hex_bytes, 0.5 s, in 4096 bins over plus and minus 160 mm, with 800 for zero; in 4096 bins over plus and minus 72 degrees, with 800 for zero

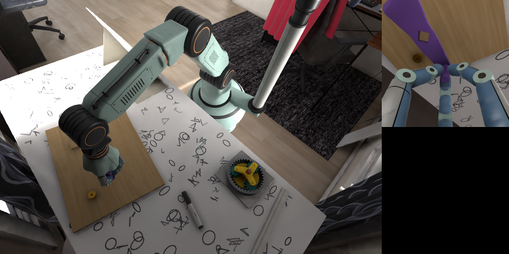R -195 628 264, -1 100 0, 91 1 -41, 7, tips 0 -12 146, 10 6 146, -9 5 146. Base. Camera 753, 7 80 59, 100 -9 0

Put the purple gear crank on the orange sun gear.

9F6BD18057FD806790EB3800800800800800800800800800800800800
